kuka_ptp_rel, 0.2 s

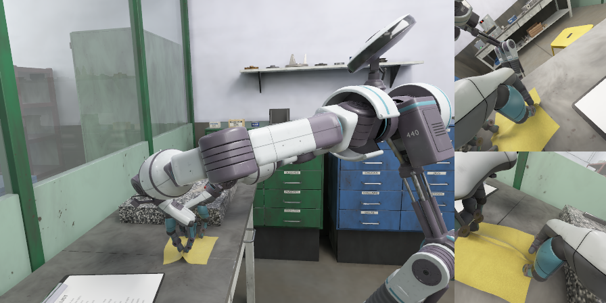R joints 92 -20 -95 74 -138 58 -116, 496 553 860, -12 13 -98, 72 69 0, 17, tips 21 32 152, 23 84 154, 9 54 92. L joints -46 85 51 94 112 -99 -140, 378 659 886, 2 -2 -100, 73 68 0, 0, tips 22 -49 151, 25 -69 153, 9 -56 79. Torso joints 473. Camera -533 1104 1401, 80 -56 -19, -58 -81 -4

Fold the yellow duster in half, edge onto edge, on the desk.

R: PTP_REL {A1 0.02, A2 0.03, A3 0.01, A4 0.07, A5 -0.01, A6 0.02, A7 0.03}
R: GRIP(2.4)
R: SET_thumb({thumb_x 0.3, thumb_y 6.3, thumb_z -1.2})
R: SET_index({index_x 0.3, index_y -6.3, index_z -1.2})
R: SET_middle({middle_x 0.0, middle_y -1.0, middle_z -2.0})
L: PTP_REL {A1 0.02, A2 -0.03, A3 0.03, A4 0.06, A5 -0.02, A6 -0.02, A7 0.05}
